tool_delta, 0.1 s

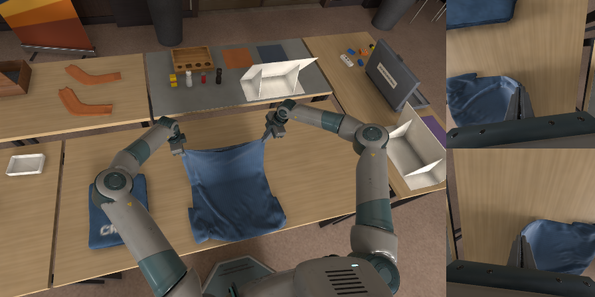R 289 1040 661, -17 99 0, 25 4 -97, 3. L -124 1037 563, 15 98 8, -24 -4 97, 3. Base. Camera 1253, 6 86 50, 100 -7 0

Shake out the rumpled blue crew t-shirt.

R503487514500502501497 L502512514500502499501 B500500500
